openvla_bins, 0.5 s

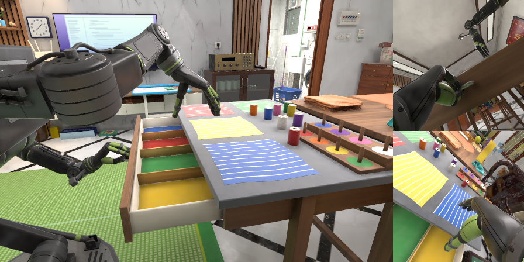R -4 -55 659, 2 94 33, 98 -9 19, 96, tips 15 -12 123, 21 106 124, 4 106 125, -13 107 122, -28 104 102. L -270 96 879, 99 12 10, -15 93 32, 0, tips 16 -40 122, 21 -49 125, 6 -45 122, -12 -47 122, -29 -51 110. Base. Camera 1041, -2 -94 -33

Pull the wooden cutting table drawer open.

128 128 128 128 128 128 255 128 128 128 128 128 128 128 128 128 128 128 128 128 128 128 119 129 127 128 128 128 0 128 128 128 128 128 128 128 128 128 128 128 128 128 128 128 128 128 128
